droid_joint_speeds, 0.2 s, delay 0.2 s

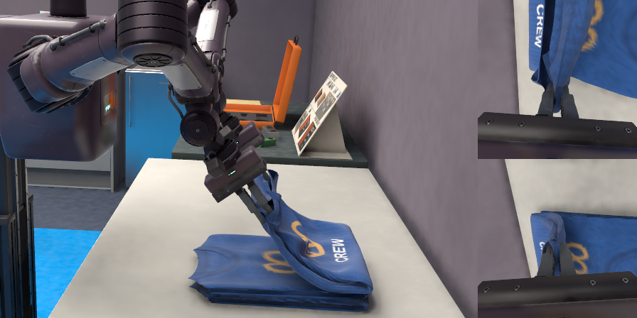R joints 119 43 -124 135 -64 -32 87, 460 -158 981, 61 0 -79, -79 -1 -61, 7. L joints 118 20 -119 127 -68 -26 105, 462 66 981, 61 -1 -80, -80 0 -61, 10. Torso joints 731. Base. Camera 405 -1298 1387, 0 97 -26, 100 1 4

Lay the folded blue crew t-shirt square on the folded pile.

[-0.05, -0.04, -0.03, 0.10, -0.04, -0.15, 0.14, 0.96, -0.03, -0.05, -0.01, 0.08, -0.05, -0.09, 0.14, 0.95, 0.000, 0.000, 0.000, 0.00]
